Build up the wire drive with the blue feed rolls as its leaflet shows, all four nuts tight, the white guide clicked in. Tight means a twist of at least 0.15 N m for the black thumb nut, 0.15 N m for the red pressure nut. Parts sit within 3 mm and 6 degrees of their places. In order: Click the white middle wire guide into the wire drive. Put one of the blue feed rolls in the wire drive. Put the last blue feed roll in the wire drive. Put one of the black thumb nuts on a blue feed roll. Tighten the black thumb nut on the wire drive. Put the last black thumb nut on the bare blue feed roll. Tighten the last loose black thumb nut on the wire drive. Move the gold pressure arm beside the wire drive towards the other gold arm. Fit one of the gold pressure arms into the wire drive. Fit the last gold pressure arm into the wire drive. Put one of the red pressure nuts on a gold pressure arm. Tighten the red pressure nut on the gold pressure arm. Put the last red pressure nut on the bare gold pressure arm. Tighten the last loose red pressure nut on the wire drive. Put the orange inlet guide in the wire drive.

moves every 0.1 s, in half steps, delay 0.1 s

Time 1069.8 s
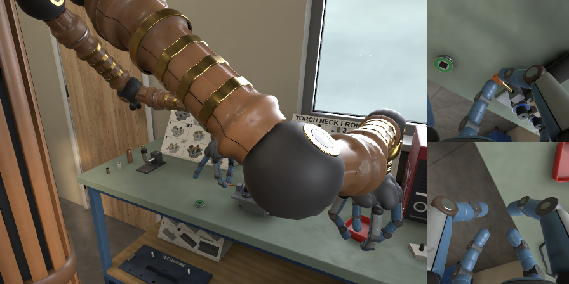C520 R590618403500600501598500481050t500465679i535500679m500535679r465500679e519535327 L508630495511599493548501588010t500515679i636500665m500486678r363500665e410553552

L498498500
hold
hold
L500498498
L501498496
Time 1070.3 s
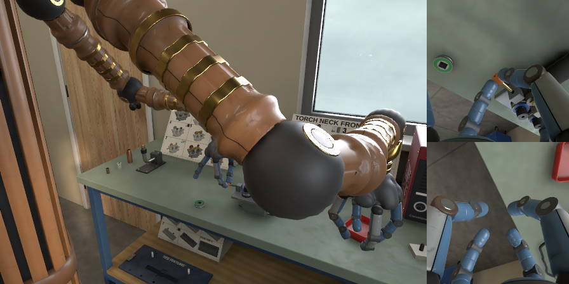C520 R590618403500600501598500481050t500465679i535500679m500535679r465500679e519535327 L509630495511599493548501588010t500515679i636500665m500486678r363500665e410553552

hold
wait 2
L498500498
hold
hold
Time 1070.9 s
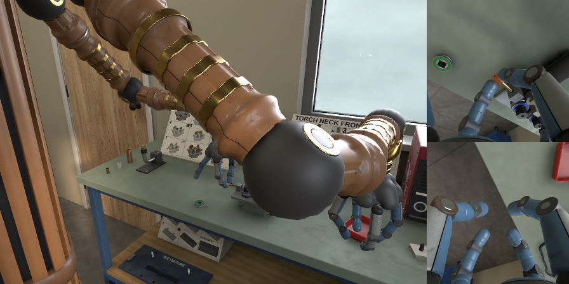C520 R590618403500600501598500481050t500465679i535500679m500535679r465500679e519535327 L509630495511599493548501588010t500515679i636500665m500486678r363500665e410553551

L500498500
hold
hold
L496498501
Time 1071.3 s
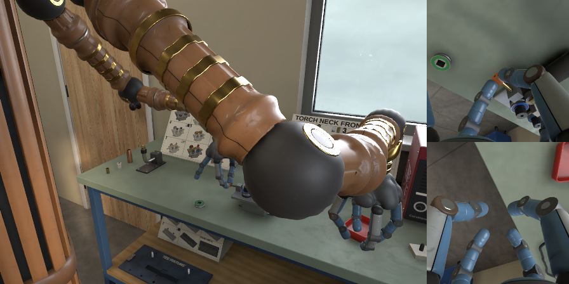C520 R590618403500600501598500481050t500465679i535500679m500535679r465500679e519535327 L510630494511599493548501588010t500515679i636500665m500486678r363500665e411553551

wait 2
L498498500
hold
L498498500t500497499m499502500
L498498498
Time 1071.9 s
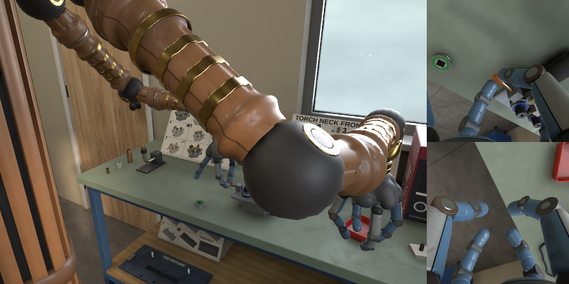C520 R590618403500600501598500481050t500465679i535500679m500535679r465500679e519535327 L510630494511599493548501588010t500515679i636500665m500486678r363500665e411553551

hold
hold
L498498502t500499499m500504498
hold
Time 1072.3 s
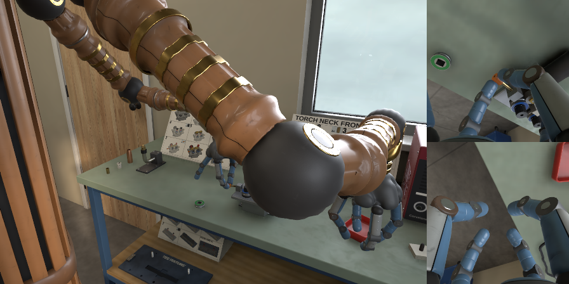C520 R590618403500600501598500481050t500465679i535500679m500535679r465500679e519535327 L510630494511599493548501588010t500514678i636500665m500485680r363500665e411553551

hold
hold
L494500501
L491502504
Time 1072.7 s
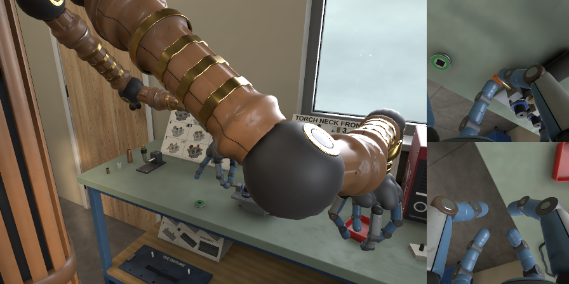C520 R590618403500600501598500481050t500465679i535500679m500535679r465500679e519535327 L510630494511599493548501588010t500515678i636500665m500486679r363500665e411553551

L489502504
L489500504
L493500503
L498500502
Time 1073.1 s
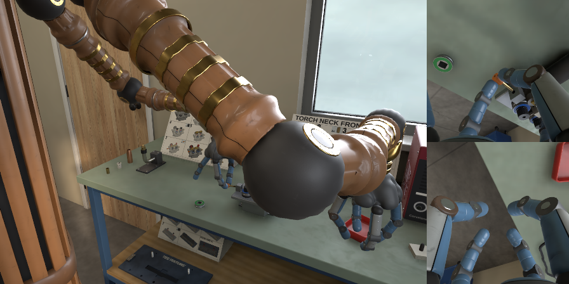C520 R590618403500600501598500481050t500465679i535500679m500535679r465500679e519535327 L508630495511599493548501588010t500515678i636500665m500486679r363500665e409554552

L500498498
L500498498
L500498500
hold
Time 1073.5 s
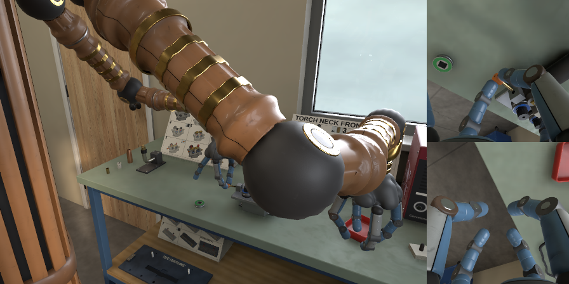C520 R590618403500600501598500481050t500465679i535500679m500535679r465500679e519535327 L509631495511599493548501588010t500515678i636500665m500486679r363500665e410554551

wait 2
L498498498
L498496498
hold
L498498500
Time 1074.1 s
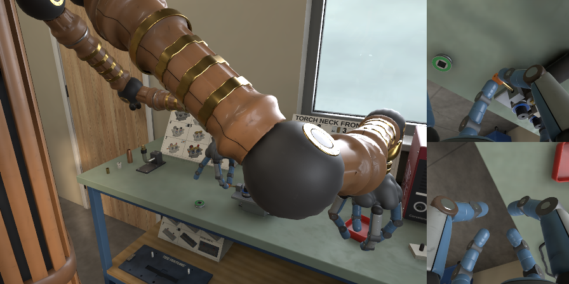C520 R590618403500600501598500481050t500465679i535500679m500535679r465500679e519535327 L509630495511599493548501588010t500515678i636500665m500486679r363500665e410554551

hold
hold
L498498500
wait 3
Lm501503498
hold
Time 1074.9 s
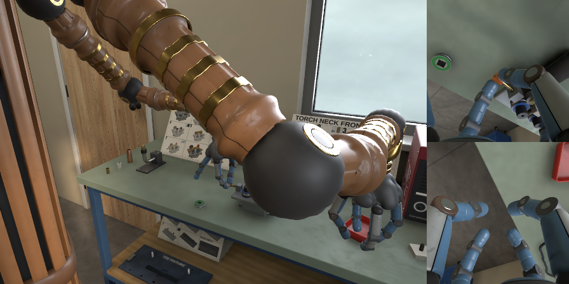C520 R590618403500600501598500481050t500465679i535500679m500535679r465500679e519535327 L509630494511599493548501588010t500515678i636500665m500486679r363500665e411554551

hold
L498498502
L500498502
hold
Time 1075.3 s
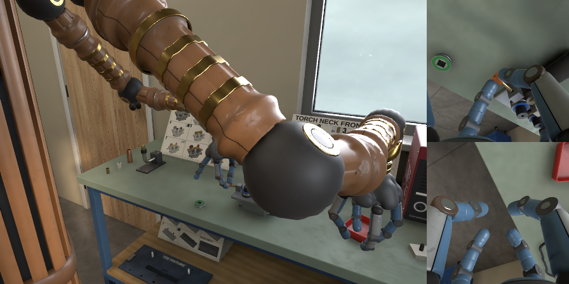C520 R590618403500600501598500481050t500465679i535500679m500535679r465500679e519535327 L509630494511599493548501588009t500515678i636500665m500486679r363500665e411554551

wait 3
L498498500
hold
L498498500
hold
hold
L498498500
L498498498
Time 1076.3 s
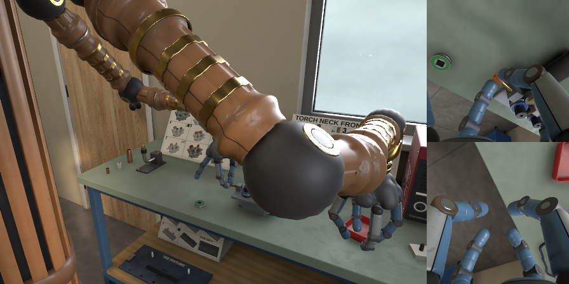C520 R590618403500600501598500481050t500465679i535500679m500535679r465500679e519535327 L510630494511599493548501588009t500515678i636500665m500486679r363500665e411553551

hold
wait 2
L498498500
L500496498
L500496498
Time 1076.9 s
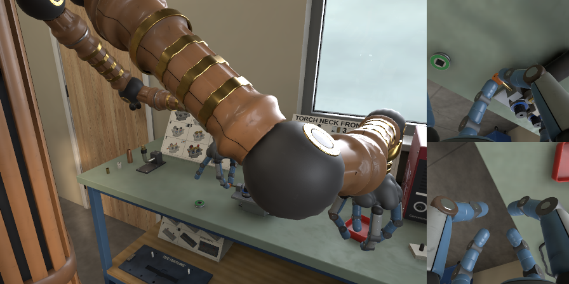C520 R590618403500600501598500481050t500465679i535500679m500535679r465500679e519535327 L510630494511599493548501588009t500515678i636500665m500486679r363500665e411553551

L500496498
L502494498
L505494497
L505496495
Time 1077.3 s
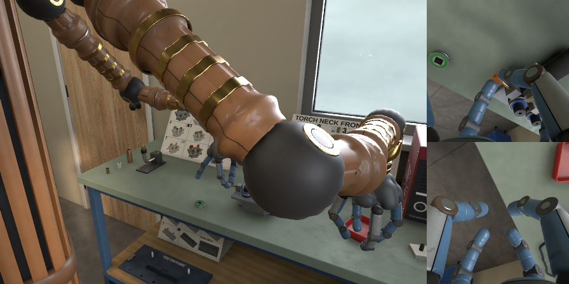C520 R590618403500600501598500481050t500465679i535500679m500535679r465500679e519535327 L511629494511599493548501588009t500515678i636500665m501486679r363500665e412553551

L505498495
L507498495
L507498495
L508498493
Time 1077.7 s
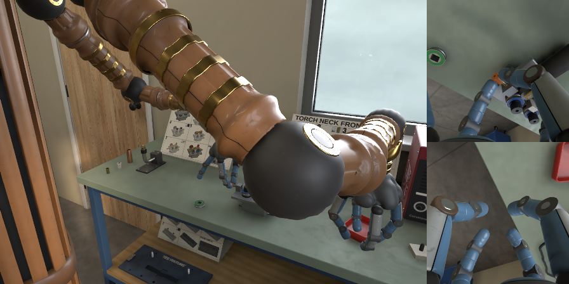C520 R590618403500600501598500481050t500465679i535500679m500535679r465500679e519535327 L513629493511599493548501588009t500515678i636500665m501486679r363500665e415553550

L508498493m499503499
L507498495
L507498495
L507498495
